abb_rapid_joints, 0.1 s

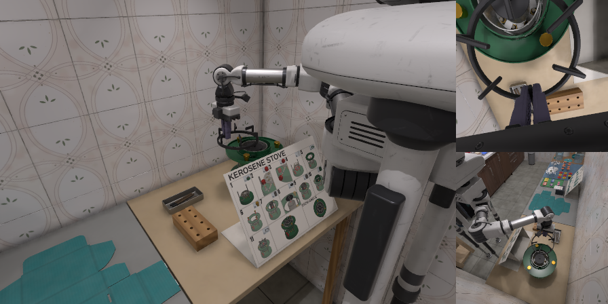R joints 55 107 -87 95 -72 91 -50, 761 -52 284, 0 1 -100, -100 -1 0, 5. Torso joints 659. Base. Camera 21 462 671, 73 -51 -45, -59 -80 -5
MoveAbsJ [55.3,107.3,-87.0,95.2,-72.3,90.8,-49.9], vmax, fine, tool0;
g_MoveTo 5.4;
Set_torso [659.4];
Set_base [0.0,0.0,0.0];

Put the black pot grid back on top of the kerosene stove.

MoveAbsJ [57.9,107.0,-87.2,93.1,-73.0,91.6,-54.5], vmax, fine, tool0;
g_MoveTo 0.1;
